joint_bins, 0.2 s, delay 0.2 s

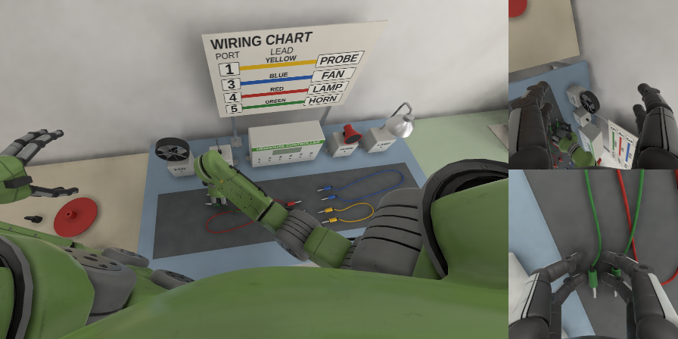R joints -43 -13 53 58 138 122 15, 378 79 18, 0 0 -100, -97 24 0, 24, tips 18 -20 146, 18 20 147, -18 19 146, -18 -19 146. L joints 63 -21 73 92 160 158 -108, 397 440 348, 70 -11 -71, 69 -15 71, 126, tips 18 74 147, 18 -74 147, -18 -74 147, -18 74 147. Torso joints 748. Base. Head -9 63. Camera 95 -7 772, 45 -7 -89, -15 -99 0

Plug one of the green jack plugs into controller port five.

128 128 128 128 128 128 128 47 128 128 128 128 128 128 128 128 128 128 128 128 128 128 128 128 128 128 128 255 128 128 128 128 128 128 128 128 128 128 128 128 128 128 128 128 128 128
